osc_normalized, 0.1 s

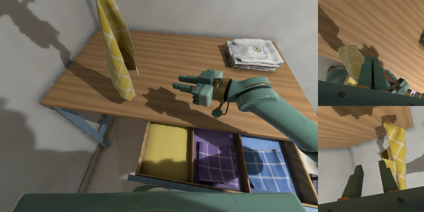R 475 -69 953, 53 78 -34, -83 57 0, 30. L 558 124 1180, 31 -22 -92, 10 -96 26, 2. Base. Head 0 57. Camera 172 0 1275, 54 0 -84, 0 -100 0

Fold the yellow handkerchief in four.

[-0.015, 0.051, 0.022, 0.004, -0.007, -0.034, 0.46, 0.000, 0.000, 0.000, 0.000, 0.000, 0.000, 1.00, 0.000, 0.000, 0.000, 0.000, 0.000]
